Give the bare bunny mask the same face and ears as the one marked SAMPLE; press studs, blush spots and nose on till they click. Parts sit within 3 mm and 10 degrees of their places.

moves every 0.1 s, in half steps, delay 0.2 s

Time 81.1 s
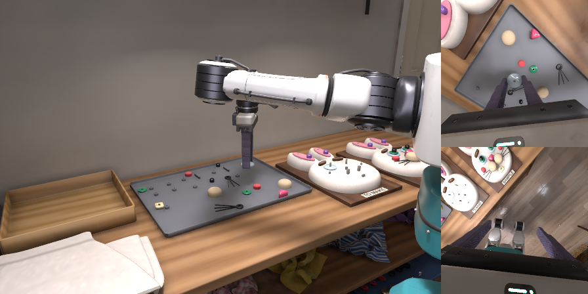C519 R669538447500600500589500454128e724504409 L527600502500600500473500404041e499525434

L605490510499514498500
L606492511502514499500
L607494513502514499500
L606498511500514500500
L606502511499514498500e554530567
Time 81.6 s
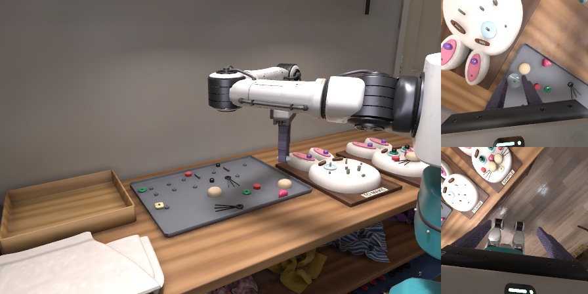C519 R669538447500600500589500454128e724504409 L556597505500600500459500409041e508534451

L608506510499516498500e563528566
L609504512502516499500e568524563
L606506511502514499500
L603504511502514499500
L589504508500512500500
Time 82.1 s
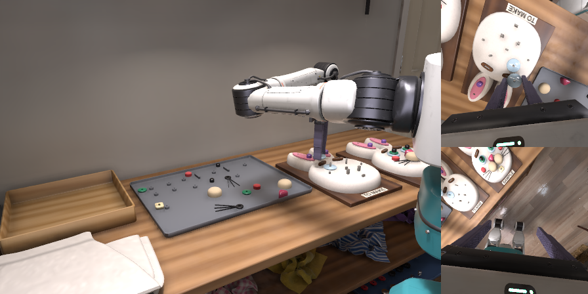C519 R669538447500600500589500454128e724504409 L586598508500600500447500415041e526542469

L568502508502510499500
L537502505
hold
L500500500
hold
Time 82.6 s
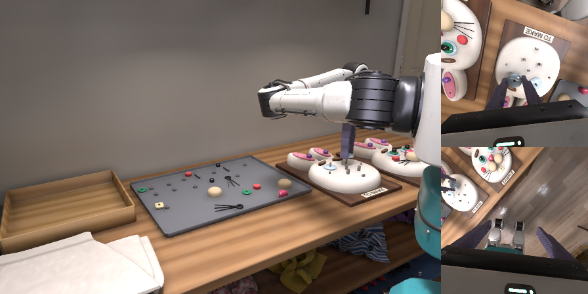C519 R670538447500600500589500454128e724504409 L604599510500600500440500420041e538544476

hold
L500502500498500501500
L500506500
L500508500
L500512500
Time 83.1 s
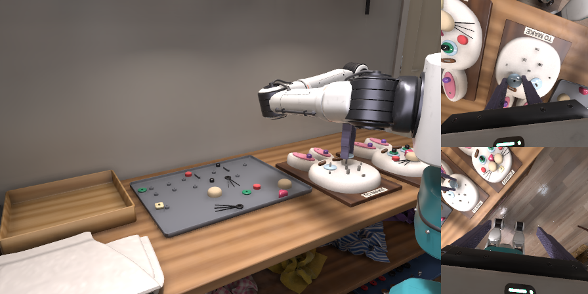C519 R670538447500600500589500454128e724504409 L604600510500600500440500420041e538544476

L500514500
L500514500
L500514500
L500514500
L500514500
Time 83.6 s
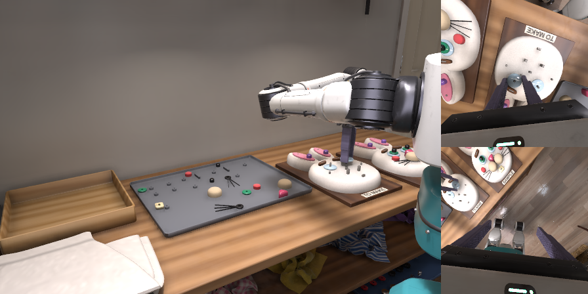C519 R670538447500600500589500454128e724504409 L604603510500600500440500420041e538546476

L500514500
hold
L500502500
hold
hold
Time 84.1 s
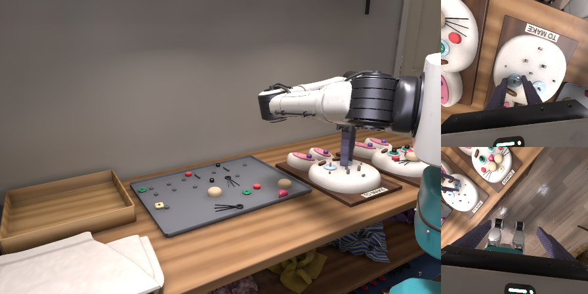C519 R669538447500600500589500454128e724504409 L604606510500600500440500420041e538546475

L500500500500500500514
L500500500500500500509
hold
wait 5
L499474498
L491448497500498500503
